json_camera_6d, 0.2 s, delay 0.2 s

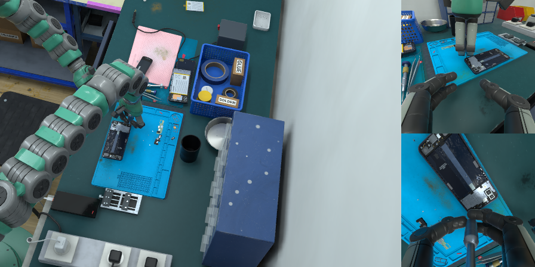R -250 -40 1762, -13 53 84, -73 -62 27, 0, tips 0 -10 129, 12 7 131, -12 8 131. L -344 -114 1779, 59 78 21, -64 61 -47, 40, tips 0 29 145, 12 -28 146, -12 -28 147. Camera 1531, 13 -53 -84
{"right": {"position": [-0.250, -0.040, 1.762], "rotation": [-0.665, 0.580, -0.470, -0.735, -0.622, 0.271], "gripper": 0.000, "thumb": [0.000, -0.010, 0.129], "index": [0.012, 0.007, 0.131], "middle": [-0.012, 0.008, 0.131]}, "left": {"position": [-0.344, -0.114, 1.779], "rotation": [0.498, -0.142, -0.856, -0.639, 0.608, -0.472], "gripper": 0.040, "thumb": [0.000, 0.029, 0.145], "index": [0.012, -0.028, 0.146], "middle": [-0.012, -0.028, 0.147]}}

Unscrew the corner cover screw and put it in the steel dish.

{"right": {"position": [-0.248, -0.042, 1.765], "rotation": [-0.121, 0.832, -0.541, -0.983, -0.176, -0.052], "gripper": 0.000, "thumb": [0.000, -0.007, 0.128], "index": [0.012, 0.004, 0.129], "middle": [-0.012, 0.004, 0.129]}, "left": {"position": [-0.344, -0.114, 1.779], "rotation": [0.497, -0.142, -0.856, -0.639, 0.607, -0.472], "gripper": 0.040, "thumb": [0.000, 0.029, 0.145], "index": [0.012, -0.028, 0.146], "middle": [-0.012, -0.028, 0.147]}}
